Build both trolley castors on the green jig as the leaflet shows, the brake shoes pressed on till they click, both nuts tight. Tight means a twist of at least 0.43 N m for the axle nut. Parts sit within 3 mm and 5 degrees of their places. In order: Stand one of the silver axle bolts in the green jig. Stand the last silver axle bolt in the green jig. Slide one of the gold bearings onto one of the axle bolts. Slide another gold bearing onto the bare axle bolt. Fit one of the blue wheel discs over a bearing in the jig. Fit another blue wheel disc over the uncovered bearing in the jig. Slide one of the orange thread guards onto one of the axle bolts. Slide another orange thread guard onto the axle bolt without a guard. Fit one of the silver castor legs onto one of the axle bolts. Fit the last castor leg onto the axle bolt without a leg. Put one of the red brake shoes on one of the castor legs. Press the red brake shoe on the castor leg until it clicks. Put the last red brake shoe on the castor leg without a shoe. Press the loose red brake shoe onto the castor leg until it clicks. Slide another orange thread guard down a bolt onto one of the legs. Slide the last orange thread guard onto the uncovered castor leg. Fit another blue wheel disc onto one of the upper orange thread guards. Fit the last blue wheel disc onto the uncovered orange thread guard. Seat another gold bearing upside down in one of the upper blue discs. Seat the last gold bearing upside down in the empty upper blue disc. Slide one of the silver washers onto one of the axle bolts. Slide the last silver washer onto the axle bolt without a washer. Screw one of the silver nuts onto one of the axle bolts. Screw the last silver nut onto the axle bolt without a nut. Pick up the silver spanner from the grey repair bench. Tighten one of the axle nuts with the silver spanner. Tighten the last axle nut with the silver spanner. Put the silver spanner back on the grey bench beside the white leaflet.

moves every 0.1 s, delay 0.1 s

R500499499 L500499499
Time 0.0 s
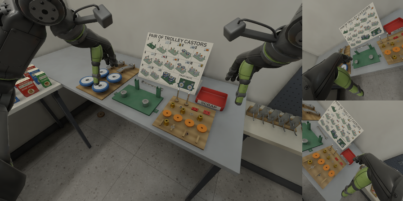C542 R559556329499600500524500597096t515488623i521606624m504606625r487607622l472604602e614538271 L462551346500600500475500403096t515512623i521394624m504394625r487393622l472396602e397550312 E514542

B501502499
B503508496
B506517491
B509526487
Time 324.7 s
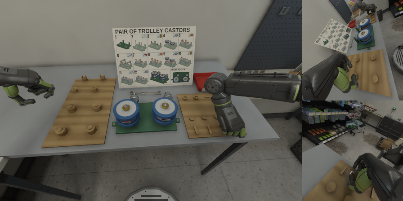C548 R582619320529595507525500403011t518528607i518566607m506544574r490541565l479539560e608545296 L406579326500600502417501445013t518473606i517433607m506456575r490460566l478461559e365550245 E500548

R501496500498520513500r500499501
R501496500499521515500e514502485
R501496499501521515500e515501483
R501496499502518512500e514501483
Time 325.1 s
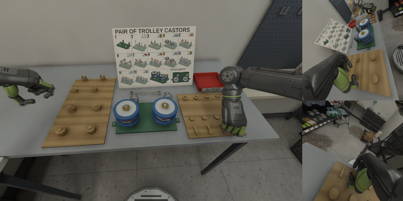C548 R581618320510599499495500400012t518528607i518566608m506544574r490540566l479539560e613547291 L406579326500600502417501445013t518473606i517433607m506456575r490460566l478461559e365550245 E500548

R501497499501513509500
R500498499500507505500
hold
hold
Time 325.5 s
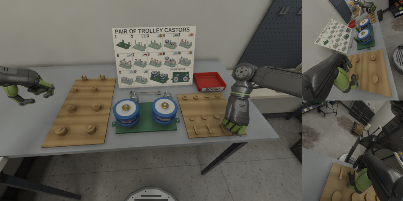C548 R580617320499600499479499402012t518528607i518566608m506544574r490540566l479539560e617547285 L406578326500600502417501445013t518473606i517433607m506456575r490460566l478461559e364550245 E500548

hold
hold
R500503499501506500500
R500508499501512500500
R500513499500510500500
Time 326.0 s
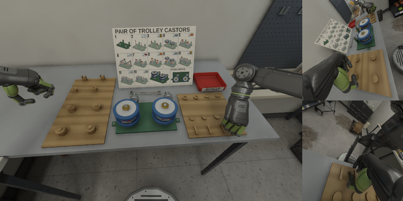C548 R580618320500600500473500404012t518528607i518566608m506544574r490540566l479539560e618547285 L406578326500600502417501445013t518473606i517433607m506456575r490460566l478461559e365550245 E500548

R500515499500505500500
R500510499500502500500
R500503499
hold
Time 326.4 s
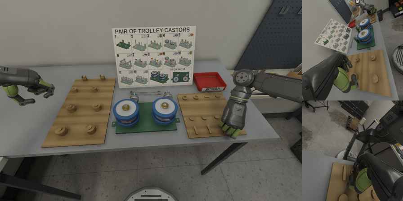C548 R580623320500600500466500406012t518528606i518566607m506544574r490540566l479539560e618550284 L406578326500600502417501445013t518473606i517433607m506456575r490460566l478461559e365550245 E500548

Rt500505500i500496501
hold
Ri500496501
Ri501495500
Rt500501500
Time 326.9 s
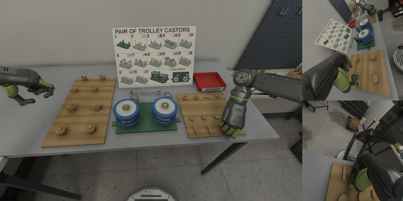C548 R580622320500600500466500406006t518532606i518563608m506544574r490540566l479539560e618550285 L406578326500600502417501445013t518473606i517433607m506456575r490460566l478461559e365550245 E500548

Rt500502500i500495500
Rt500499500i499500500
Rt500500499i500499499m500500499r500500499l500500499
R500496500t500502498i500498499m500500497r500500497l501500497
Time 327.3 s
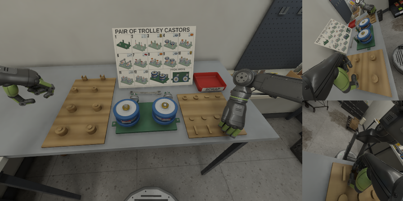C548 R580622320500600499466500406003t518533607i518559608m506544574r490540566l479539560e618550285 L406578326500600502417501445013t518473606i517433607m506456575r490460566l478461559e365550245 E500548

R496490500500501500500
R482483502500504500500t500503499i500497499m500500497r500500497l501500497
R466478505500507500500i500496499m500500497r500500497e491489511
R455475508500510500500m500500497r500500497l500500498
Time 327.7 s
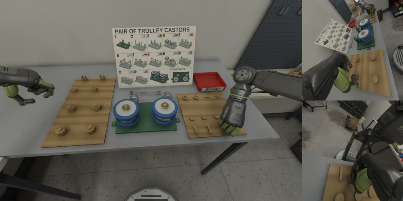C548 R576619321500600499463499407002t517534605i518559607m506544571r490540563l479539557e617549285 L406578326500600502417501445013t518473606i517433607m506456575r490460566l478461559e364550245 E500548

R449473508500512500500t501503499i501496499m500500497r500500497l500500498
R446472508500512501500t501504499m500500497r500501498l500501498
R446471508501512501500m500500497r500501498e480487519
R447471509501512501500e478485519
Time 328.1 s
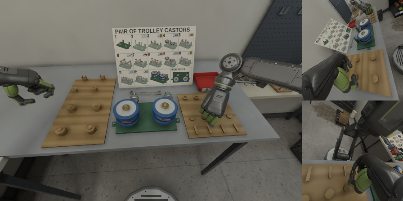C548 R555608325500600499449499414002t518534606i519558608m506544567r490540559l479540554e611545293 L406578326500600502417501445013t518473606i517433607m506456575r490460566l478461559e365550245 E500548

R448472509500512501500m500501499r499501499l500501499e476487519
R448472509500512501500e473486519
R448472508500512501500e472484517
R450475507500512501500
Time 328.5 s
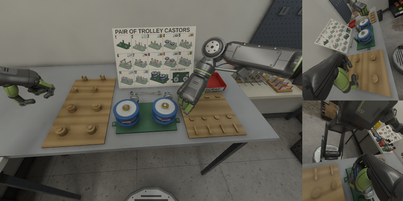C548 R532596329500600499434499425002t518534606i519558608m506545565r490541558l478541553e600538301 L406579326500600502417501445013t518473606i517433607m506456575r490460566l478461559e365550245 E500548

R456480507500510500500
R470493505501507500500
R484505502501504501500
R495508500
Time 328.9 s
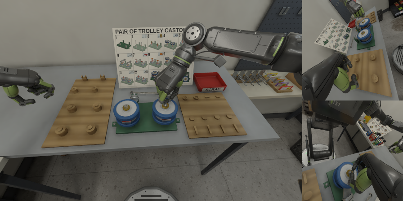C548 R514589332500600499424500435002t518534606i519558608m506545565r490541558l478541553e589534307 L406579325500600502417501445013t518473606i517433607m506456575r490460566l478461559e365550245 E500548

R500504500
R501502499
R501502499
R501501499
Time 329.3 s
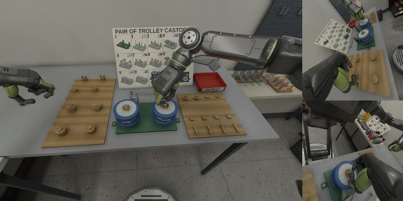C548 R512591333499600499423499436002t518534606i519558608m506545565r490541558l478541553e588536308 L406578325500600502417501445013t518473606i517433607m506456575r490460566l478461559e365550245 E500548

hold
hold
R501500499500502500500
R501500499499503500500e502497498
R502500498499503500500
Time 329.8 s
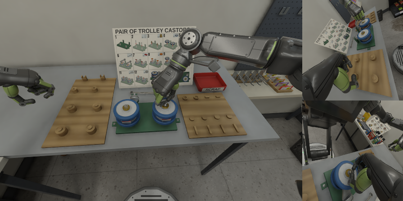C548 R512592333499600499422499437002t518534606i519558608m506545565r490541558l478541553e589536308 L406579325500600502417501445013t518473606i517433607m506456575r490460566l478461559e365550245 E500548

R501500499500503500500
R501501499
R501501499
R501502499
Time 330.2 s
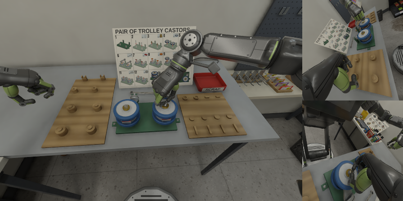C548 R512592333499600499420499440002t518534606i519558608m506545565r490541558l478541553e589535307 L406579325500600502417501445013t518473606i517433607m506456575r490460566l478461559e365550245 E500548

hold
R501501499
hold
R501500499
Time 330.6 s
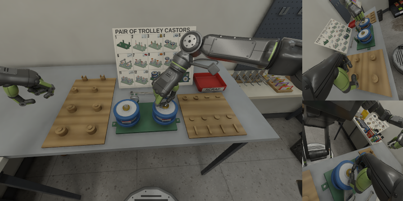C548 R512593333499600499420499440002t518534606i519558608m506545565r490541558l478541553e589536308 L406579325500600502417501445013t518473606i517433607m506456575r490460566l478461559e365550245 E500548

R501501498
hold
R501501499
hold
hold
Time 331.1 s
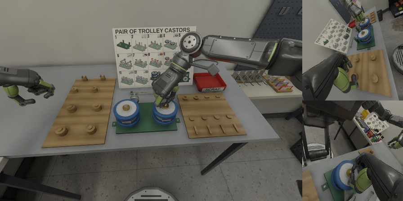C548 R512594332499600499420499440002t518534606i519558608m506545565r490541558l478541553e589536308 L406579326500600502417501445013t518473606i517433607m506456575r490460566l478461559e365550245 E500548

R502500499500511500500i500495497r500501499
R502500500500524500500t500505498i501494496m500500499l500500499e517493489
R503500500500539500500
R503500500500548499500m500500498r500501499l500501499e524475477
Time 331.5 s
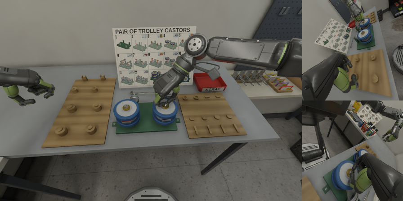C548 R512594333500600499408499461002t518534606i519558607m506545564r490542557l478541552e593535305 L406579325500600502417501445013t518473606i517433607m506456575r490460566l478461559e365550245 E500548

R503499500500546500500t501506498r500501499
R502499499501540501500e504463481
R501499499501536500500
R501499499500528500500
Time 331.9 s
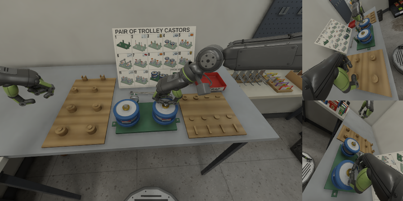C548 R512594333499600499403500525002t518534606i519558607m506545563r490543556l478542551e599522297 L406578326500600502417501445013t518473606i517433607m506456575r490460566l478461559e365550245 E500548

R501499499500520500500
R501499499501516500500
R502499500501515500500e470463490
R502499499500515500500
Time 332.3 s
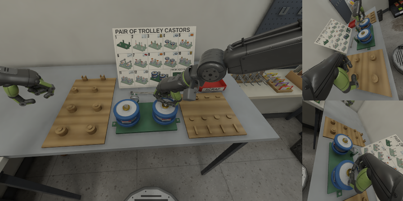C548 R512594333499600499415500553002t518534606i519558607m506545563r490543556l478542551e592506292 L406579326500600502417501445013t518473606i517433607m506456575r490460566l478461559e365550245 E500548

R502499499500515500500e472474491
R501499499500515500500e489491496
R501500499500520500500e508508504
R502500499500529500500e516521512
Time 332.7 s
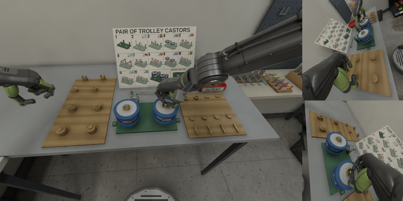C548 R513594332500600499429501570002t518534606i519558607m506545563r490543556l478542551e582496288 L406579326501600502417501445013t518473606i517433607m506456575r490460566l478461559e365550245 E500548

R502499500501536501500
R501499499501543501500
R499499498501550501500e471505519
R499500498501554501500
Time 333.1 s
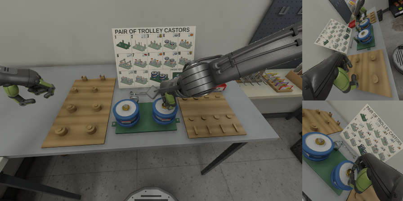C548 R513594332499600499478500598002t518534606i519558607m506545563r490543556l478542551e582501293 L406578326500600502417501445013t518473606i517433607m506456575r490460566l478461559e364550245 E500548

R501500498500556501500e455504519
R501500497500556500500e464520525
R501500497499556500500e472533528
R502501497498556501500
